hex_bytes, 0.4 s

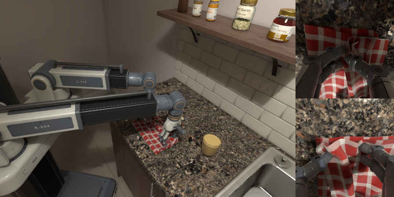R 127 724 601, -4 100 -2, -82 -4 -57, 46, tips 0 -29 145, 12 33 148, -12 34 148. L 16 696 723, -1 100 -1, 86 1 52, 0, tips 0 6 147, 12 -6 148, -12 -6 147. Camera 744, 1 61 79, 100 -2 0

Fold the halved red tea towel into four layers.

80384D80B8128027FF2F18007437DD80081F7F880081E7F98027FB7FD800800800FF0800800800800800800800800800
